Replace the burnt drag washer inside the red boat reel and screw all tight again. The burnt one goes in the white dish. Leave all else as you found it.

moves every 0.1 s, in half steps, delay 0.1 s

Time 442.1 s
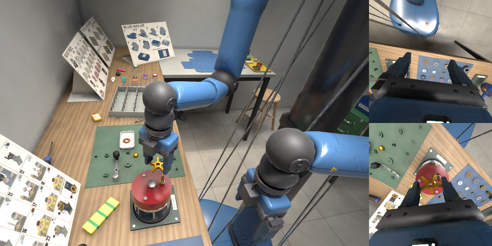C538 R493619343500600501589501453054e541577405 L551618309500600500521500402094e631556312

R505518491
hold
hold
hold
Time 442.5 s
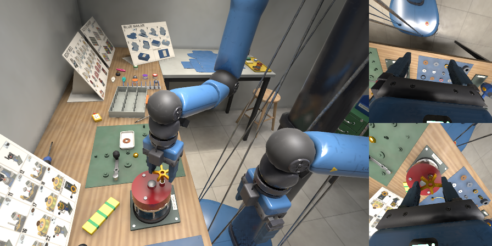C538 R495622340500600500591500459054e541577404 L551618309500600500521500402094e631556312

R500504500
R501510502
R501516502
R500520500
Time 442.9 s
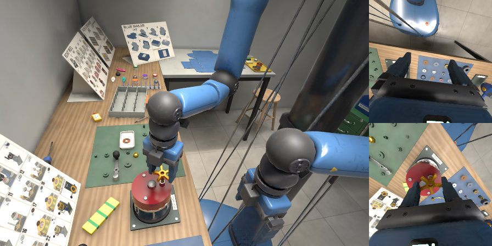C538 R495623340500600500591500459054e541577405 L551618309500600500521500402094e631556312

R500524500
R500524500
R500516500
R500510500
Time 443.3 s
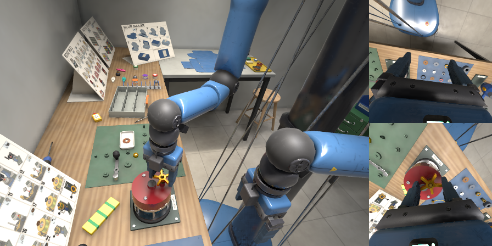C538 R495628340500600500591500459054e541577405 L551618309500600500521500402094e631556312

R500506500
hold
hold
R498500501501514502500
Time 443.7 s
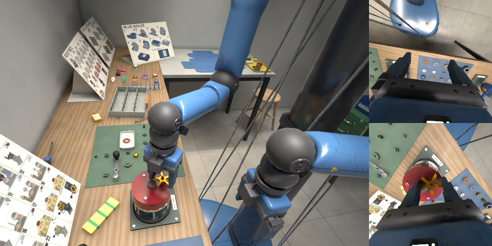C538 R495629340500600500591500459054e541577405 L551618309500600500521500402094e631556312

R498500501501534502500
R500500500500566503500
R500502500500594503500
R500500500500606500500
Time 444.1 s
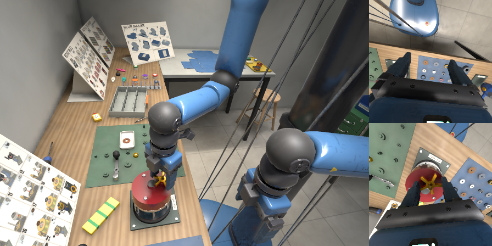C538 R495629340500600500570500428054e541577405 L551618309500600500521500402094e631556312

R500500500500608500500
R500500500500608500500
R500500500500608500500
R500500500500608500500
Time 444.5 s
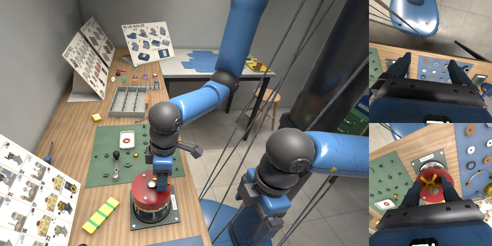C538 R495630341500600500495500400054e542577406 L551618309500600500521500402094e631556312

R500500497500608500500
R500500497500608500500
R500500497500608500500
R500500497500608500500
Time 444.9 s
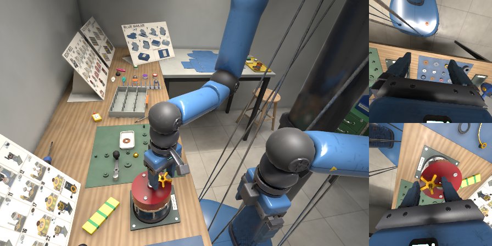C538 R495630341500600500423500436054e541577405 L551618309500600500521500402094e631556312

R500500497498608501500
R499500496498608501500
R499500496498602501500
R498500497498578501500
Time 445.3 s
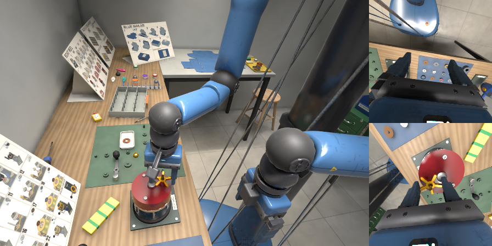C538 R495630341500600500401500512054e542577406 L551618309500600500521500402094e631556312

R498500497498548501500
R498500497498524501500
hold
hold
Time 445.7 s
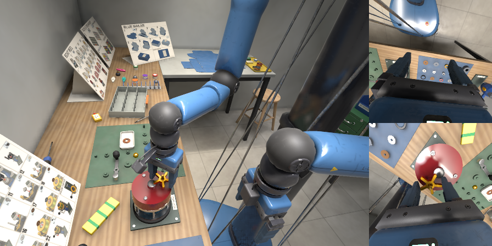C538 R496630341500600500410500543054e542577406 L551618309500600500521500402094e631556312

R498500497500500500514
hold
R498500497498498501500
hold
hold
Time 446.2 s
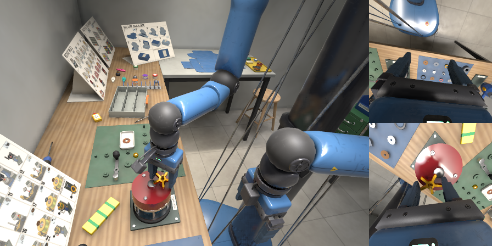C538 R496630341500600500410500543054e542577405 L551618309500600500521500402094e631556312

hold
R500500500500498500500
R500500500500484500500
R500500500500464500500
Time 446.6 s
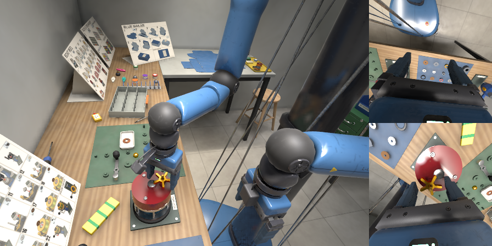C538 R495630340500600500410500543068e541577405 L551618309500600500521500402094e631556312

R500500500500434500500
R500500500500406500500
R500500500500394500500
R500500500500392500500
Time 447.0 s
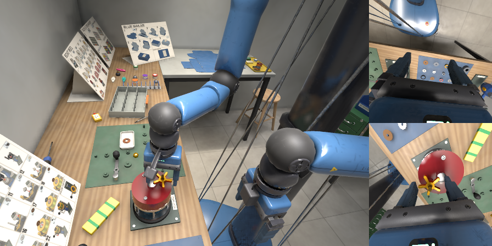C538 R495630340500600500401500486068e541577405 L551618309500600500521500402094e631556312

R500500500500392500500
R501498502500392500500
R501498502500392500500
R500500500500392500500
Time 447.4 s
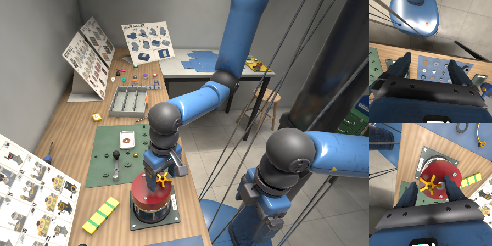C538 R495630340500600500444500417068e542577406 L551618309500600500521500402094e631556312

R500500500501392502500
R500500500501392502500
R500500500502394499500
R500500500502394499500
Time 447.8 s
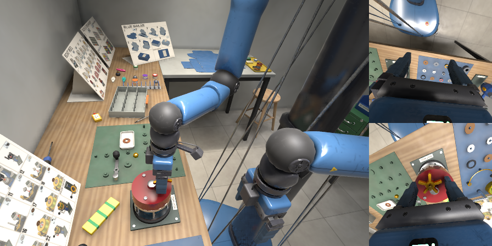C538 R495630340499600500513500401068e542577406 L551618309500600500521500402094e631556312

R500500500500392500500
R500500500500392500500
R500498500500390500500
R500498500500392500500
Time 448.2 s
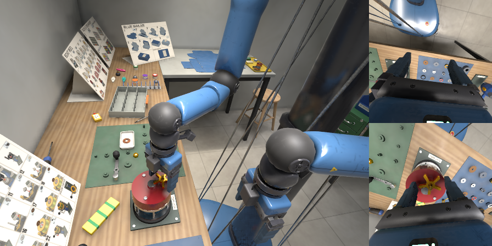C538 R495630340500600500581500441068e542577406 L551618309500600500521500402094e631556312

R500500500501392502500
R500500500501392502500
R500500500500392500500
R500500500500392500500
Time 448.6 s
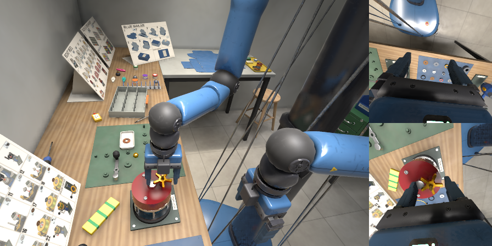C538 R495630340500600500598500520068e542577406 L551618309500600500521500402094e631556312

R500500500500392500500
R500500500500392500500
R500500500501392502500
R500500500501392502500
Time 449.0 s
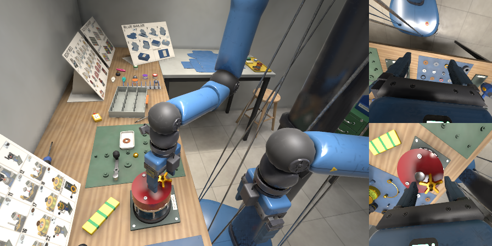C538 R495630340500600500552500586068e542577406 L551618309500600500521500402094e631556312

R500498500500392500500
R500498500500396500500
R500500500500422500500
R500500500500452500500
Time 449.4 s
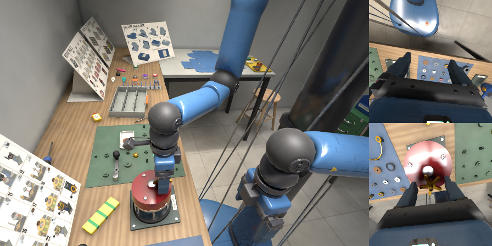C538 R495630340500600500473500596068e542577406 L551618309500600500521500402094e631556312

R500500500500476500500
hold
hold
R500498500500502500460
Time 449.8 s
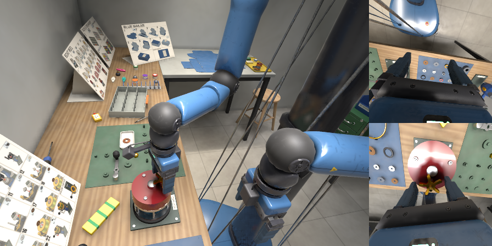C538 R495630340500600500452500588068e542577405 L551618309500600500521500402094e631556312

R500498500500500500460
R500500500500500500460
R500500500500500500460
R500500500500500500490
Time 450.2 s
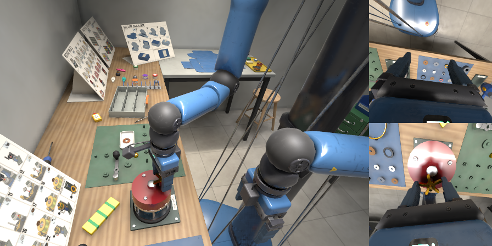C538 R495630340500600500452500588055e541577405 L551618309500600500521500402094e631556312

R500500500500500500490
R500500500500504500490
R500500500500516500500
R500500500500534500500
R500500500500566500500
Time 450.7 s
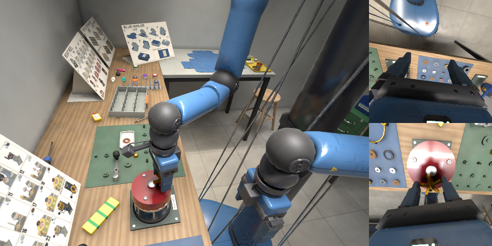C538 R495630340500600500460500592055e541577405 L551618309500600500521500402094e631556312

R502500499500594500500
R502500499500606500500
R502500499500608500500
R502500499500608500500
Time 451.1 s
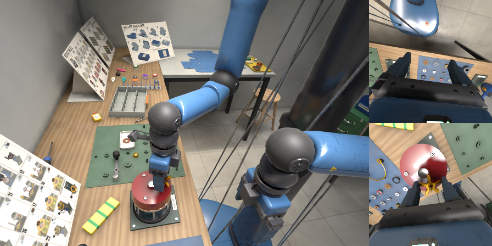C538 R495630341500600500529500596055e541577405 L551618309500600500521500402094e631556312

R500500497500608500500
R500500497500608500500
R500500497498608501500
R499500496498608501500
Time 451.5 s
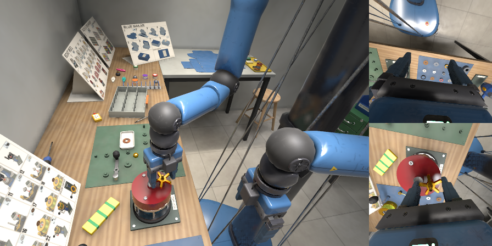C538 R495630341500600501590500544055e541577405 L551618309500600500521500402094e631556312

R499500496498608501500
R499500496498610501500
R498500494498608501500
R498500494498608501500
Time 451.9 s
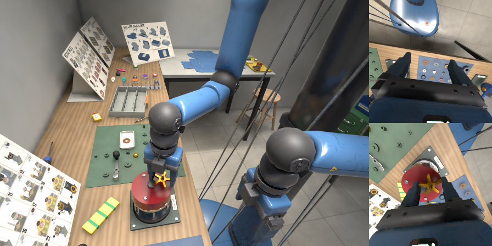C538 R496630341500600501593500463055e542577405 L551618309500600500521500402094e631556312

R496500495498608501500
R496500495498608501500
R496500495500610503500
R495500497500610503500
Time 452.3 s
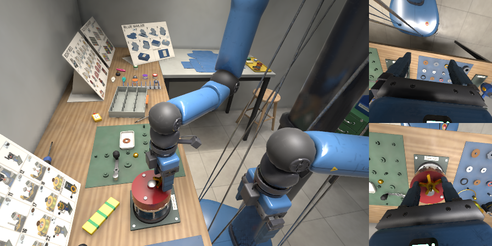C538 R496630341501600500536500407055e542577405 L551618309500600500521500402094e631556312

R495500497500608503500
R496500498500608503500
R496500498500608503500
R494500499500608500500
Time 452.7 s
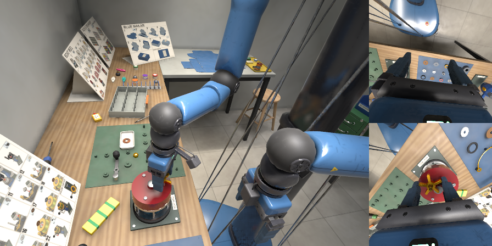C538 R496630340500600500456500410055e542577406 L551618309500600500521500402094e631556312

R494500499500608500500
R496500501501608502500
R496500501501610502500
R496500501500608500500
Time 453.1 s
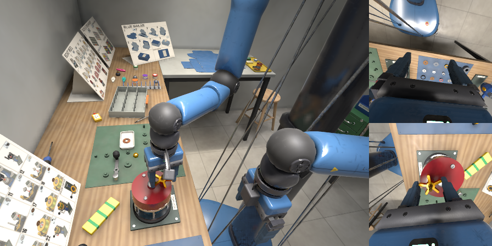C538 R496630340500600500402500482055e541577405 L551618309500600500521500402094e631556312

R498500501500604500500
R498500501501578502500
R498500501500548500500
R498500501500524500500
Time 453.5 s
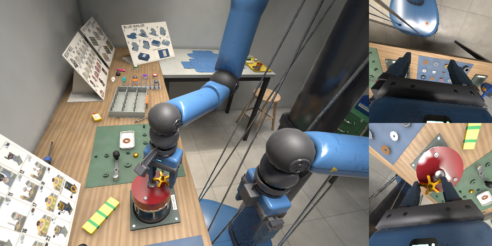C538 R495630340500600500407500537055e541577405 L551618309500600500521500402094e631556312

hold
hold
R498500501500500500514
hold
hold
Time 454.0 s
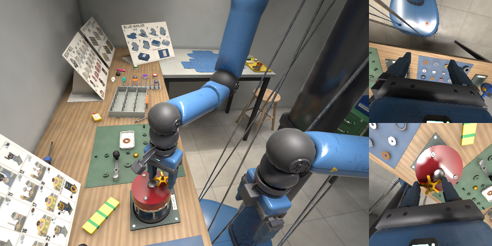C538 R495630340500600500410500543055e541577405 L551618309500600500521500402094e631556312

hold
R500500500500496500500
R502500499500484500500
R502500499500466500500
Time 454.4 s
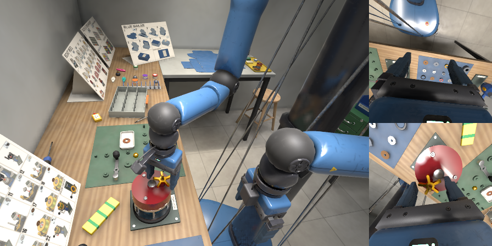C538 R495630340500600500408500538069e541577405 L551618309500600500521500402094e631556312

R500500500500434500500
R500500500500406500500
R500500500500394500500
R500498500500392500500
